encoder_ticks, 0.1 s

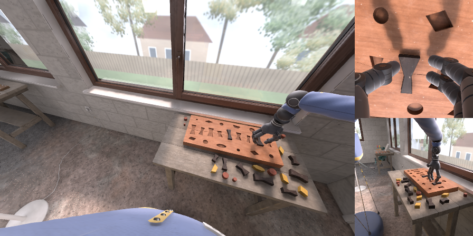R joints 96 52 -116 98 -68 1 40, 760 -404 86, 0 1 -100, -8 100 1, 45, tips 0 -35 176, 15 33 178, -15 33 178. Torso joints 713. Base. Camera 135 16 791, 68 21 -71, 29 -96 -1
3144,2636,729,3157,1273,2062,2507,45,0,-35,176,15,33,178,-15,33,178,713,0,0,2048

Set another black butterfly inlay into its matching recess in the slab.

3157,2689,712,3149,1274,2066,2444,46,0,-36,176,15,33,178,-15,33,178,714,0,0,2048
